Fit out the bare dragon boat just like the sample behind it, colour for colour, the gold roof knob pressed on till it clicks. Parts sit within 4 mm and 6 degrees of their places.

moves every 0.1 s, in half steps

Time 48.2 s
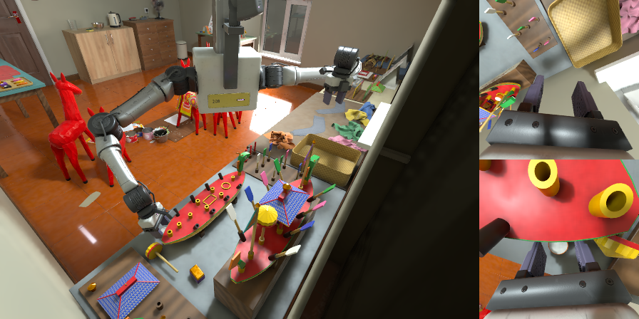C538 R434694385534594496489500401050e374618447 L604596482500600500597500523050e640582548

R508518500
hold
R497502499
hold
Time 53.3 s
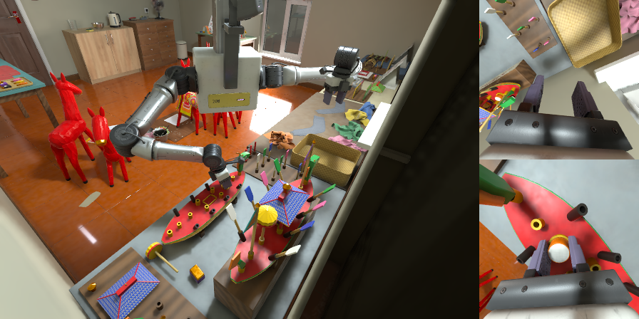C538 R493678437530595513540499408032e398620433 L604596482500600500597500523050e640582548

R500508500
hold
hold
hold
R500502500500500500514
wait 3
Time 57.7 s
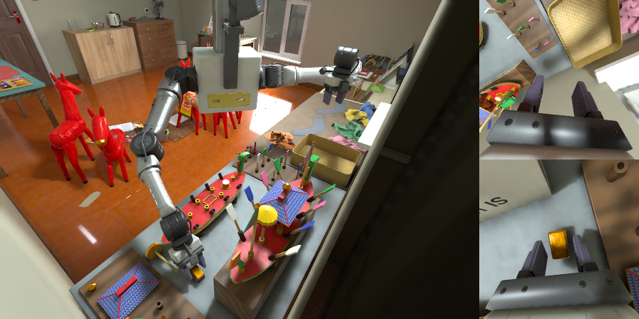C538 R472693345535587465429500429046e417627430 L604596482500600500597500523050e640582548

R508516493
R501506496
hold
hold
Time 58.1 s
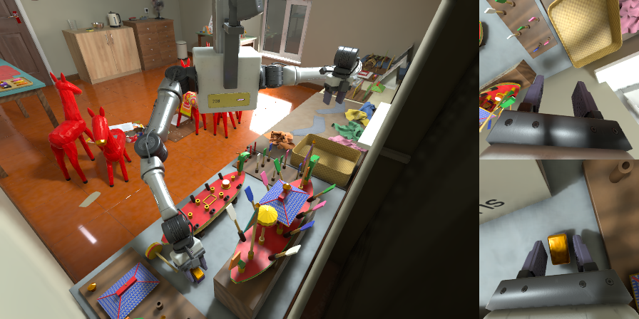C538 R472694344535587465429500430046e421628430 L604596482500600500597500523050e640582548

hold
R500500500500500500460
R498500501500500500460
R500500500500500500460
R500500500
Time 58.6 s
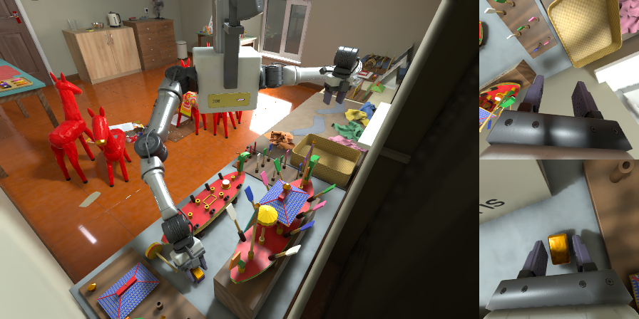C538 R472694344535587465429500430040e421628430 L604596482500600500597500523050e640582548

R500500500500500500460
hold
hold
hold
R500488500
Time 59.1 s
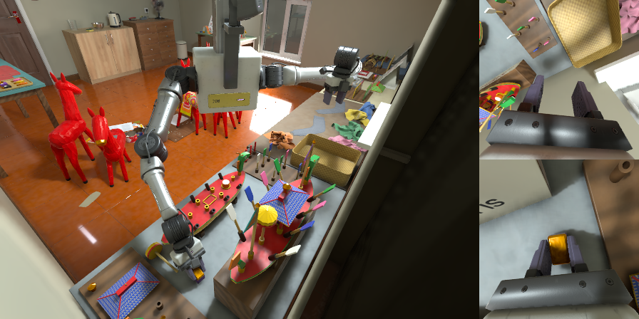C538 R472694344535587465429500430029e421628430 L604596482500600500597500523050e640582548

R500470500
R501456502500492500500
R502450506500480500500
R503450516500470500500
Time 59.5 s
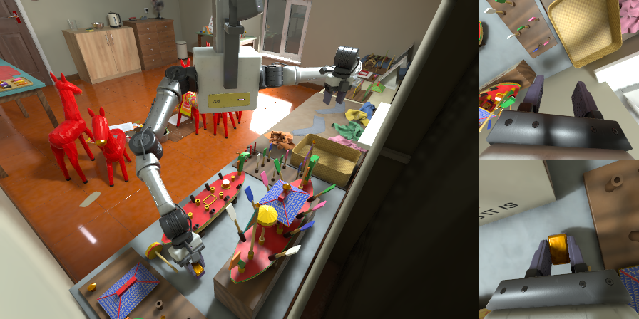C538 R472688345537587466432500427029e416624429 L604596482500600500597500523050e640582548

R505450530500464500500
R506450540500462500500
R506450546502462499500
R507454548502462499500
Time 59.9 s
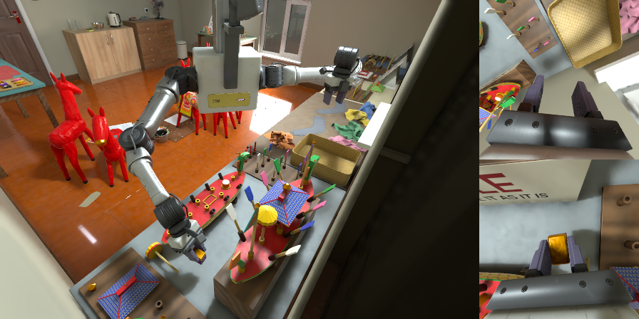C538 R473676352545587478456500410029e408620429 L604596482500600500597500523050e640582548

R505456549502462499500
R506458553500460500500
R505462555500460500500
R506470559502460499500
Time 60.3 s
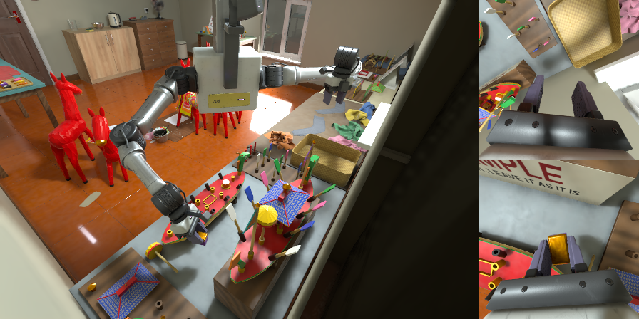C538 R474667363549587491483499401029e400617431 L604596482500600500597500523050e640582548

R507476563502462499500
R507482565502462499500e475488508
R506490567500460500500
R504494568500460500500
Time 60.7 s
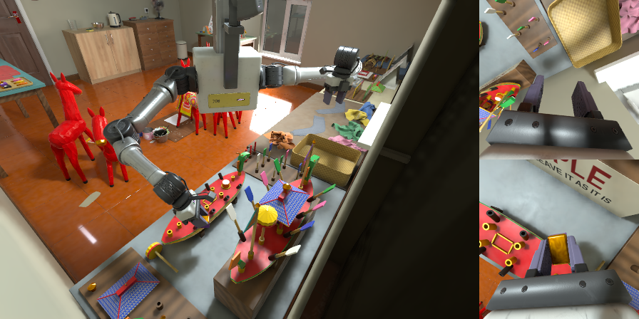C538 R475663377550587505511499401029e395615432 L604596482500600500597500523050e640582548

R505500570502462499500
R504502568502462499500
R504502568502462499500
R504502568500460500500
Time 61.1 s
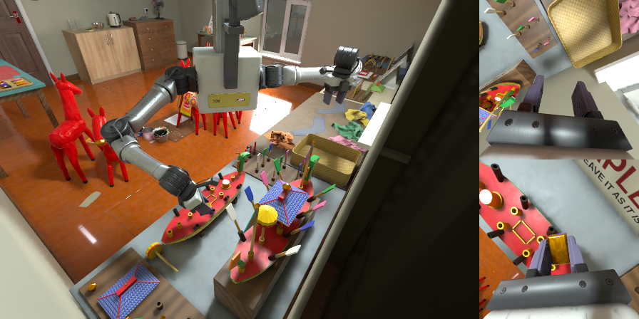C538 R476663392547586519539500408029e391616434 L604596482500600500597500523050e640582548

R504504568501460502500
R504504568501462502500
R504504566502462499500
R502508562502464499500
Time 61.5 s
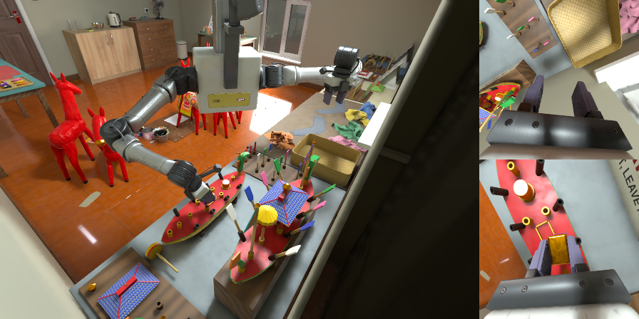C538 R477663406539587531563500423029e390617435 L604596482500600500597500523050e640582548

R500514554500466500500
R500520542500470500500
R501524525500476500500
R501526510500484500500
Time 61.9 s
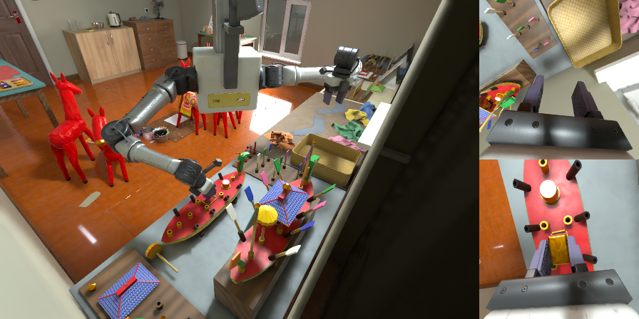C538 R477667415531587539579500438029e391619436 L604596482500600500597500523050e640582548

R501526502
R500520500
R500512500
R500506500
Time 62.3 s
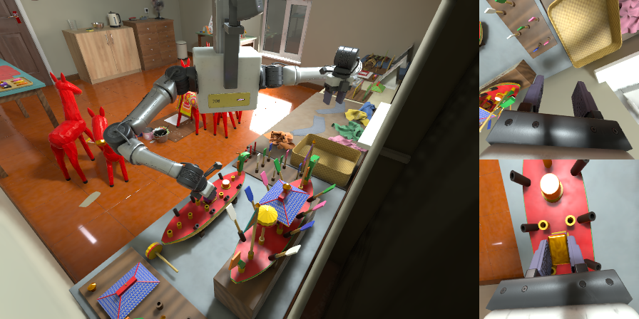C538 R477671415530587540581500441029e392621436 L604596482500600500597500523050e640582548

hold
R499502498
hold
R500500500
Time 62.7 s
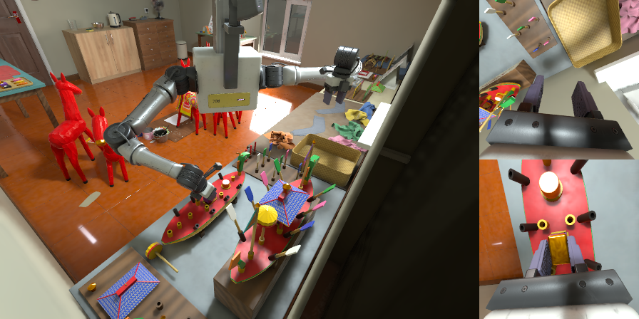C538 R477672415530587540580500441029e392621436 L604596482500600500597500523050e640582548

hold
hold
R500502500
R500504500499500503500
R500506500497500505500
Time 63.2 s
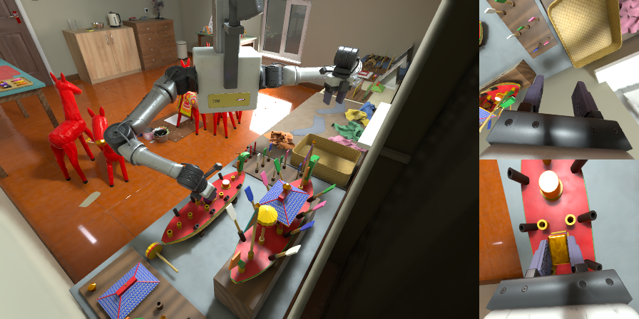C538 R477672415529587540580500441029e392621436 L604596482500600500597500523050e640582548

R500508500
R500510500500500500500
R498510501
R500508500
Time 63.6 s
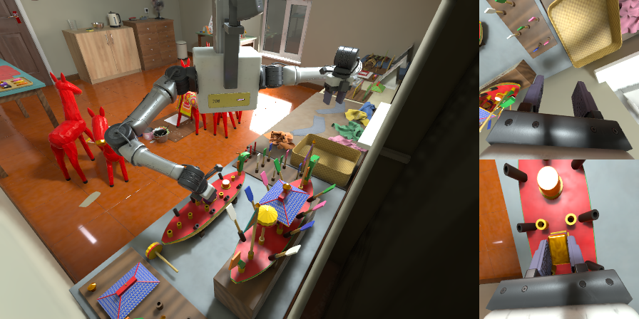C538 R477675415528588539580500441029e393622436 L604596482500600500597500523050e640582548

R500508500
R500506500
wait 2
R500500500
hold
R500500500500500500514
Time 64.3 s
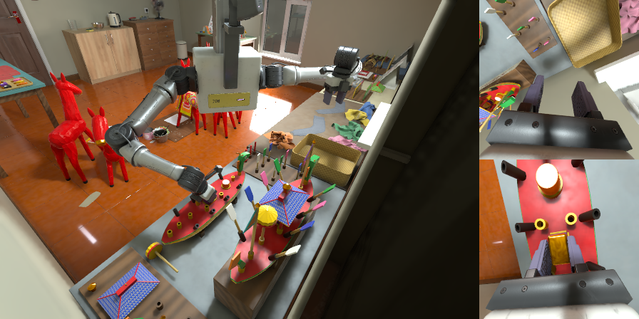C538 R477676415528588539580500441029e393623436 L604596482500600500597500523050e640582548

R500500500500500500511
hold
hold
hold
hold
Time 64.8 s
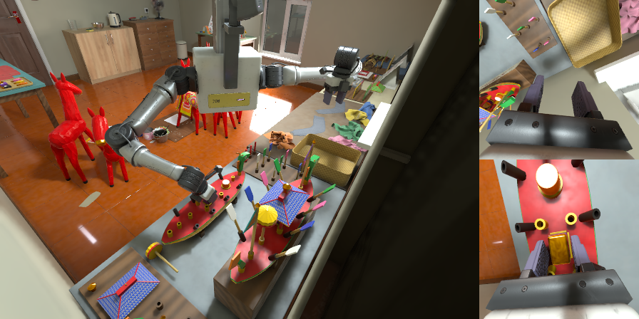C538 R477676415528588539580500441040e393623436 L604596482500600500597500523050e640582548

R499496498
R496488495
R493478490
R490470486
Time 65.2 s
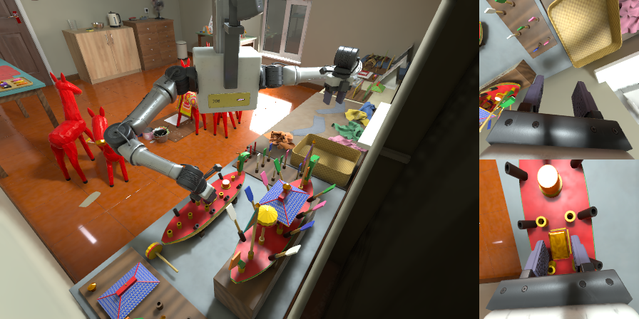C538 R476672414528588539580500441040e392621436 L604596482500600500597500523050e640582548

R478460484
R463452482497504503500
R439452485495506506500e455458512
R414460493495506506500
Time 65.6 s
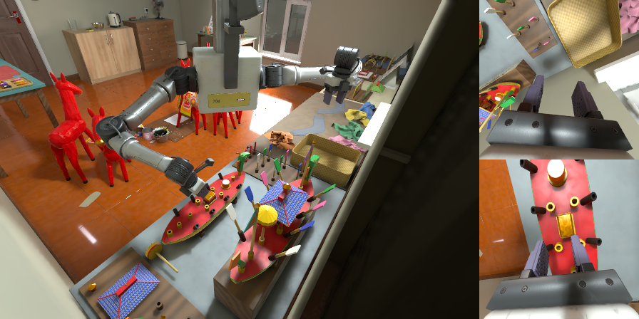C538 R466663410527589536579501438040e386615437 L604595482500600500597500523050e640582548

R399468498496506508500
R396470501496508508500
R400470502495508506500
R399470500495506506500
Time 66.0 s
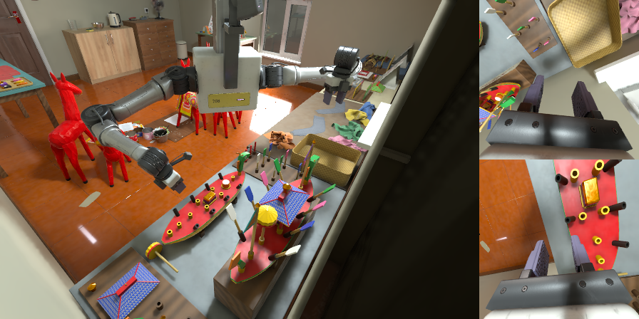C538 R444656410525592531575502434040e371608446 L604596482500600500597500523050e640582548

R398470500496506508500
R398470500496508508500
R398470500496508508500
R398470500496506508500
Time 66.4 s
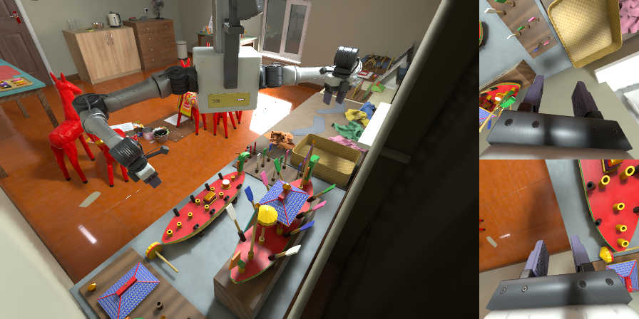C538 R422650410522594527571503430040e359602457 L604596482500600500597500523050e640582548

R398470500496506508500
R399470500495506506500
R398470500495508506500
R398472502494508508500
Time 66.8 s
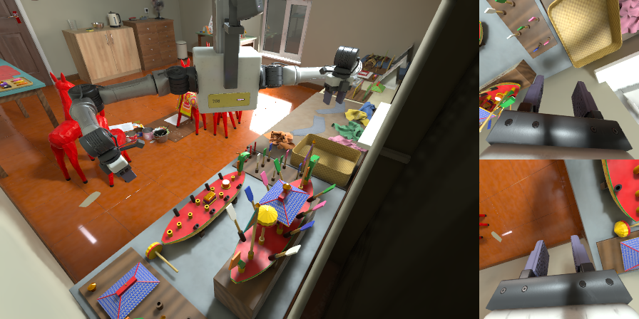C538 R400643410519596522567504426040e351597469 L604596482500600500597500523050e640582548

R398470502494506508500
R398470500496506508500
R398470500496508508500
R398470500496508508500
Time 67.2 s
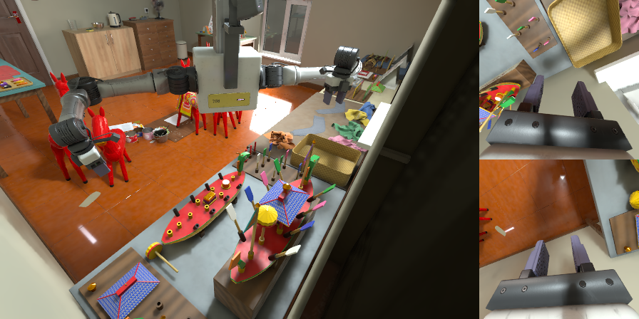C538 R378637410515597518563504422040e346592478 L604596482500600500597500523050e640582548

R404472500496506508500
R418476500495506506500
R435482499495504506500
R452486500
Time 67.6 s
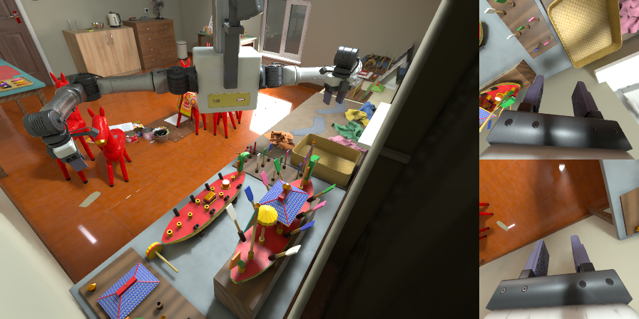C538 R362632410512598515560504420040e344590484 L604596482500600500597500523050e640582548

R469492501499502503500
hold
R497500499
hold
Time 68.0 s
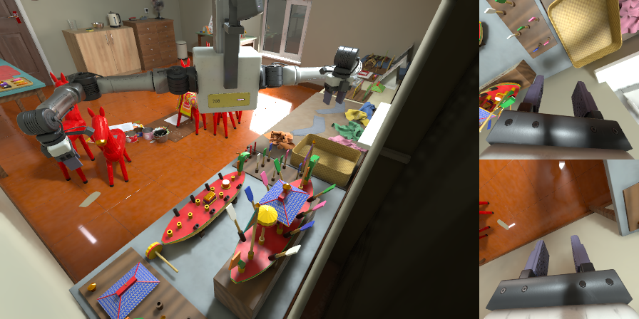C538 R359631410512598514559504420040e344590484 L604596482500600500597500523050e640582548

hold
B502501503
B507506513
B515513528
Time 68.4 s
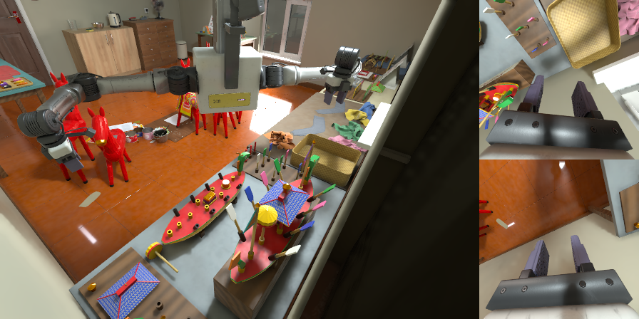C538 R361631407511598514560505421040e346590481 L605596483500600500597500525050e641582549

B523519543
B531523556
B537526565
B542528571
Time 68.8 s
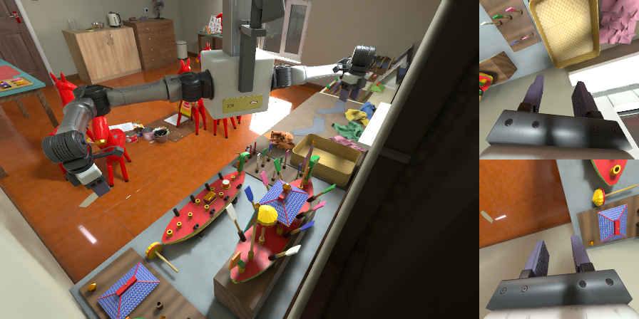C538 R402631376509598516574505433040e368590451 L628596494500600499591500542050e649582563

B545527574
B546523573
B545519569
B540516562
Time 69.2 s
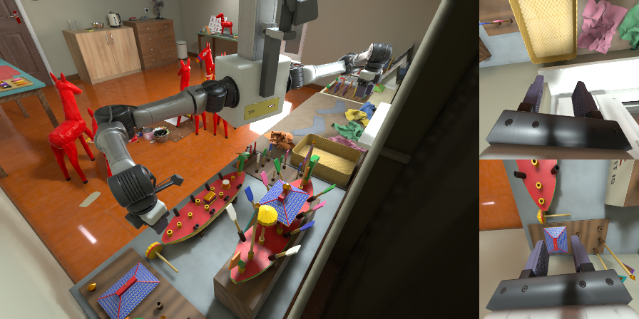C538 R453631345505598518586505450040e405590411 L650596508500600499580500560050e656582581

R497500503 B534512553
B526507540
B517504525
B507501511
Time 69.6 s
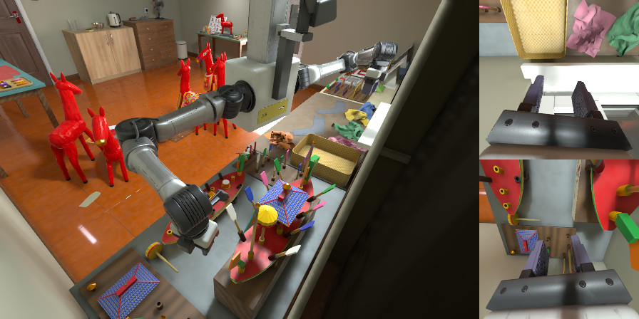C538 R480631333503598518591505459040e429590391 L658595515500600499573500568050e657582591

hold
hold
hold
hold
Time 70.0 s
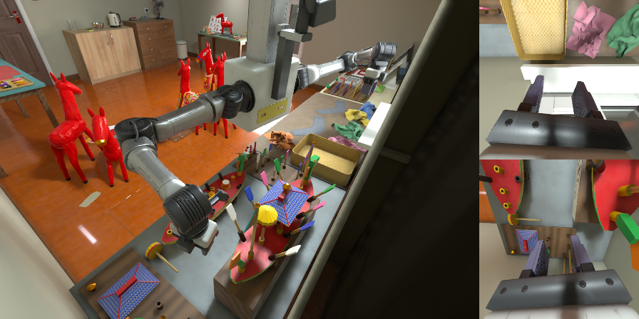C538 R479631333503598518591505459040e429590391 L658596516500600500573500568050e657582591

hold
hold
hold
R487510491498502501481
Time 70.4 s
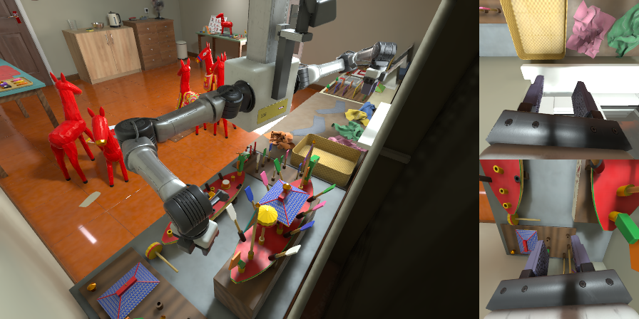C538 R479632333503598518591504459040e430590391 L658596516500600500573500568050e657582591

R471520480496504501500
R453530471495506504500
R444538463493508504500
R436546455489508504500
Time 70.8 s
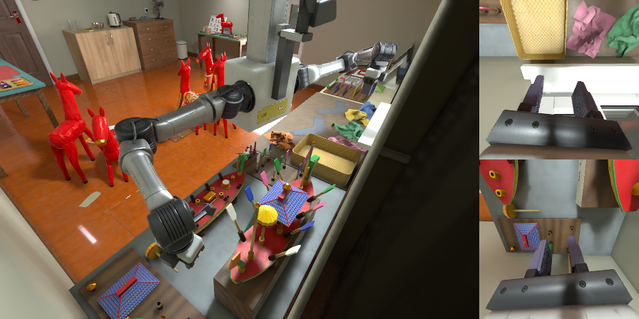C538 R469639326502599514589505455025e429590391 L658596516500600500573500568050e657582591

R428550451489508504500
R424550450489510505500
R426550450489510505500
R426552450487510506500
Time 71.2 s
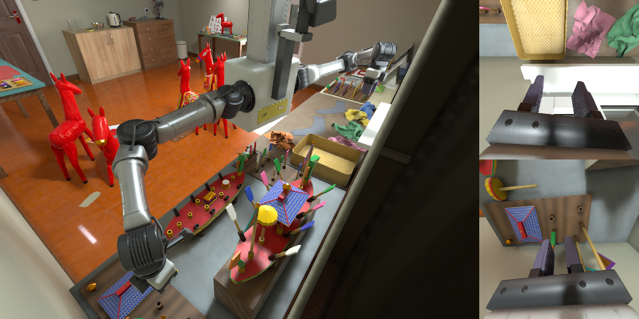C538 R454649315499600506586503448021e430591390 L658596516500600500573500568050e657582591

R426552450487510506500
R426552450489510505500
R430552450489510504500
R441556460489510504500
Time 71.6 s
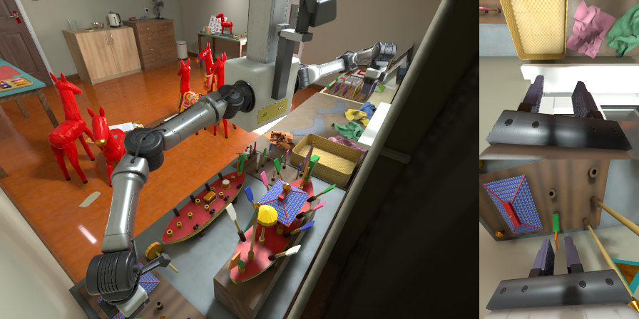C538 R439661305497600498581502442021e435596386 L658596516500600500573500568050e657582591

R458560471489508505500
R478556484
R491548492
R499538496
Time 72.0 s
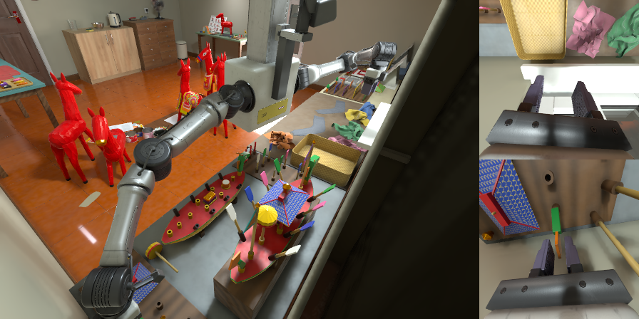C538 R434672302495600495580501440021e441602383 L658596516500600500573500568050e657582591

R499530498
R499522498
R499518498
hold
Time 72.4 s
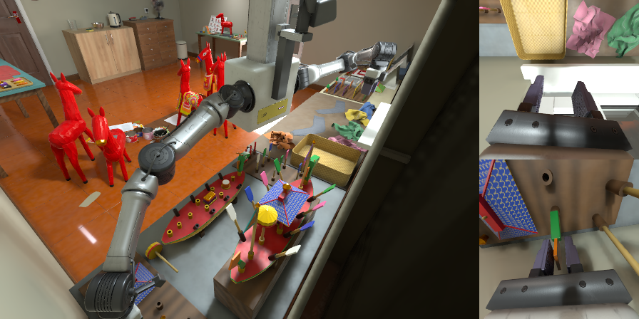C538 R434676301495600495580501440021e444606381 L658596516500600500573500568050e657582591

hold
hold
hold
R499500504500502500500
R498500507500504500500
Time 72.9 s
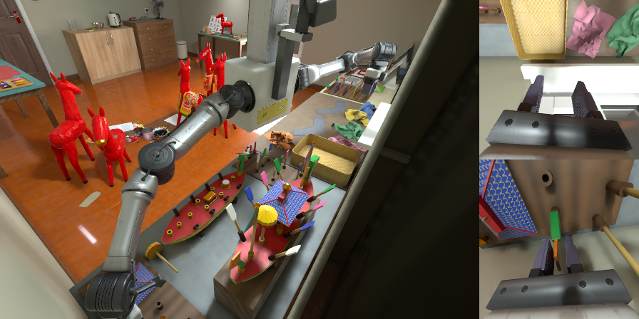C538 R434676302494600495579501439021e444606382 L658596516500600500573500568050e657582591

R495500506
R499502503
hold
hold
R500500500500500500479
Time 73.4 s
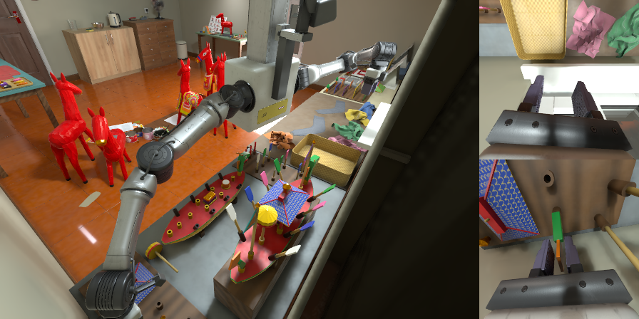C538 R434676302494600495579501438021e443605382 L658596516500600500573500568050e657582591

hold
hold
hold
hold
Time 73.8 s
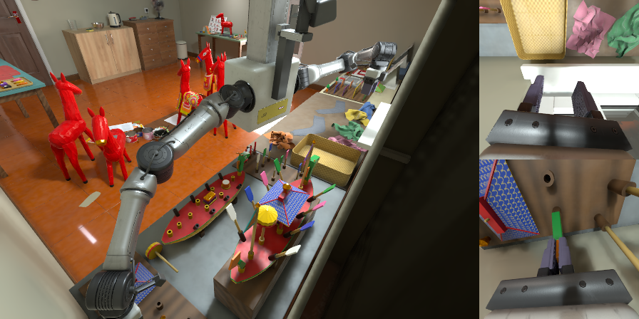C538 R434676302494600495579501438004e443605382 L658596516500600500573500568050e657582591

hold
R500498500
R500488500
R500474500
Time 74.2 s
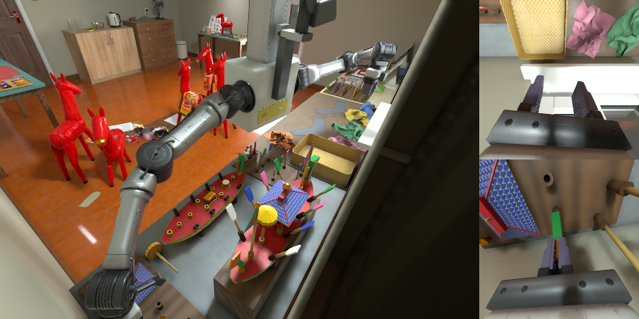C538 R434675302494600494579501438004e442605382 L658596516500600500573500568050e657582591

R498460501
R499450504
R502442520
R503440543
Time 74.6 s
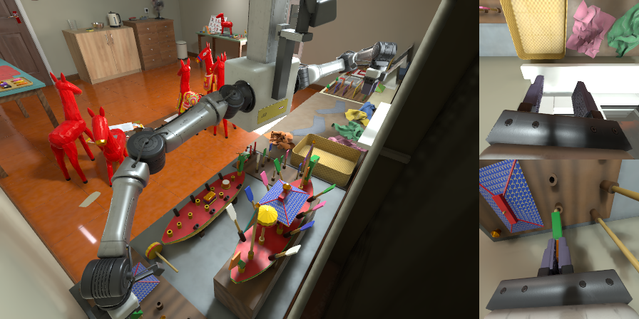C538 R434665304494600494579501438004e436599386 L658595516500600500573500568050e657582591

R506450574499498498500
R510464600
R514472613e427436581
R514474613
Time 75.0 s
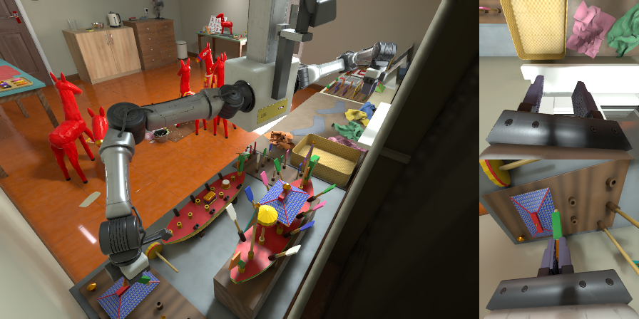C538 R436656325494600493579501439004e420584401 L658596516500600500573500568050e657582591

R513474611
R513472611500498500500
R513472611
R513472611
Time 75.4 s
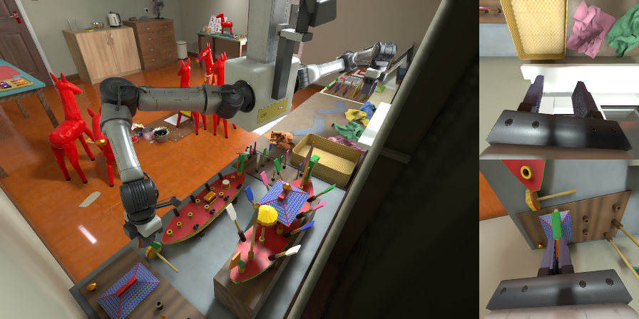C538 R438650349494600493580500440004e410572418 L658596516500600500573500568050e657582591

R511476603501498497500
R509482591
R508500567e489482545
R505520542e493500523
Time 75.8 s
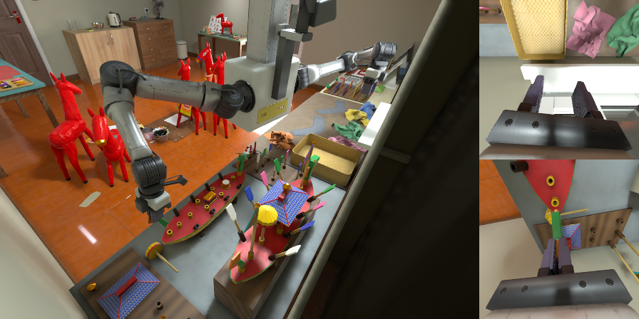C538 R440647365495600493580500441004e407564432 L658596516500600500573500568050e657582591

R502528520e499504503
R502524506e500506494
R500516500e501504491
R500510500
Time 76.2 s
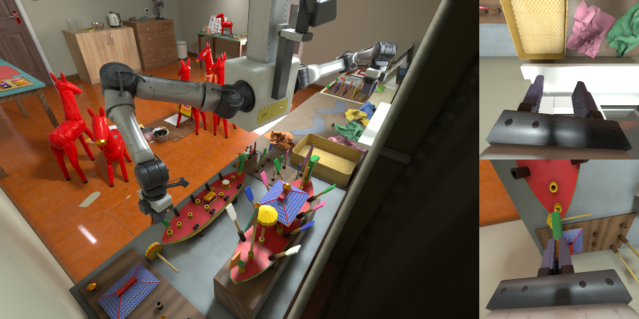C538 R440652367495600493580500441004e406565431 L658595516500600500573500568050e657582591

R500506500
hold
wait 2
R499502498
R503504495
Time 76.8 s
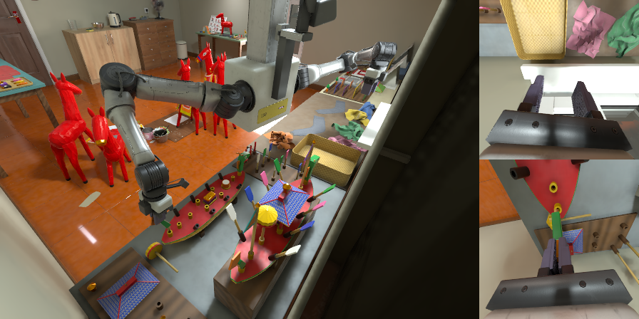C538 R440653367495600493580500440004e406566431 L658596516500600500573500568050e657582591

R505504494503500501500
hold
R501502497500500500500
R500506500
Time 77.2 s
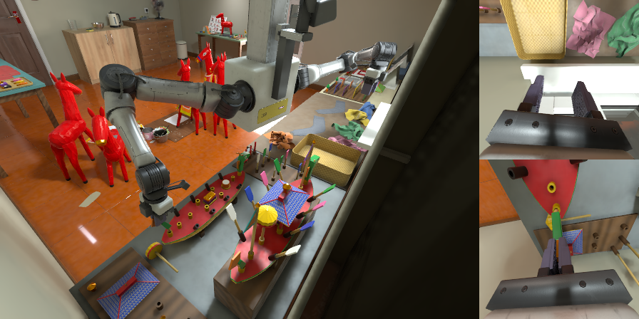C538 R441654366494600494580501440004e407566429 L658596516500600500573500568050e657582591

R500508500
R500510500
R500510500
R498510501
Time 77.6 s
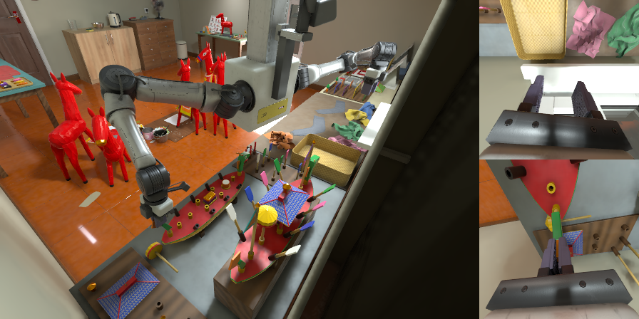C538 R441656366495600494580501440004e407567428 L658596516500600500573500568050e657582591

R500510500
R500510500
R500510500
R500510500
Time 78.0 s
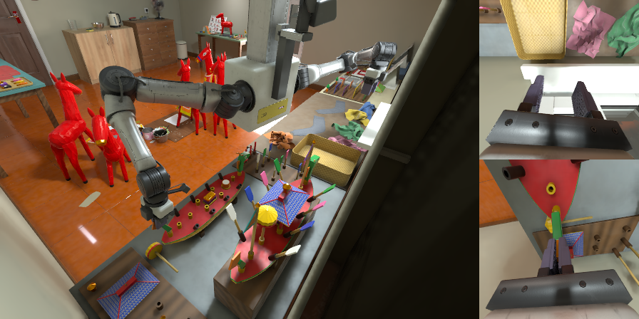C538 R441658366495600494580501440004e407567428 L658596516500600500573500568050e657582591

R500510500
R500512500
R500510500
hold
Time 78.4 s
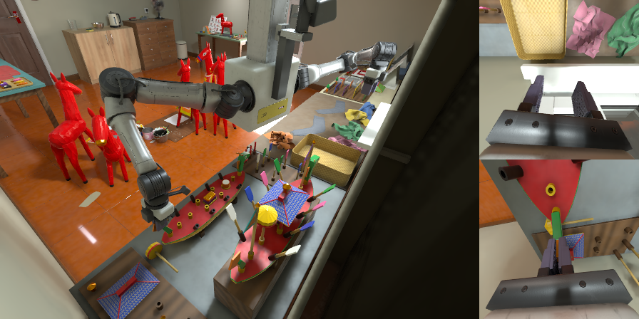C538 R441660366495600494580501441004e408568426 L658596516500600500573500568050e657582591

hold
R500500500500500500515
R500500500500500500510
hold
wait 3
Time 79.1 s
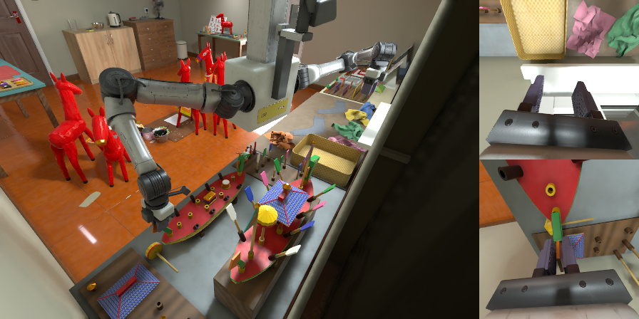C538 R441660366495600494580501440014e408568426 L658596516500600500573500568050e657582591

hold
R500490500
R501476502
R501460504
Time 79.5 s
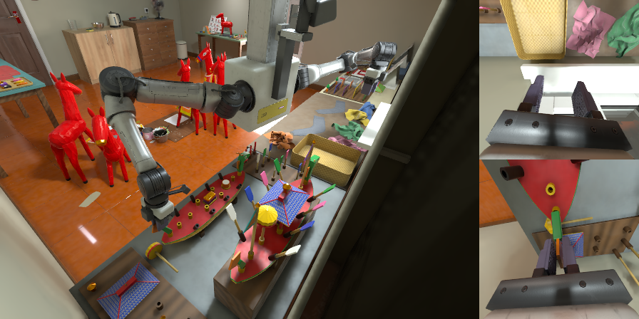C538 R441658366495600494580500440014e407567427 L658596516500600500573500568050e657582591

R503450503e494488527
R503438501e494488529
R503428501e495484531
R500436500
